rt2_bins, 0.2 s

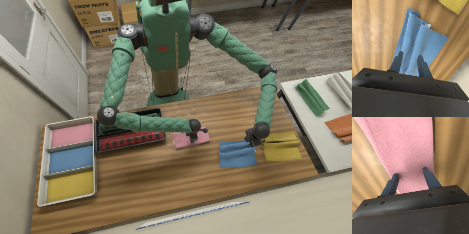R 680 50 20, 0 0 -100, 100 0 0, 64. L 826 386 124, 0 0 -100, 100 1 0, 38. Base. Camera 1080 -156 1272, -42 9 -90, 21 98 1

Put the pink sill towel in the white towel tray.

0 128 128 127 128 128 128 106 128 128 128 128 128 128 167 128 128 128
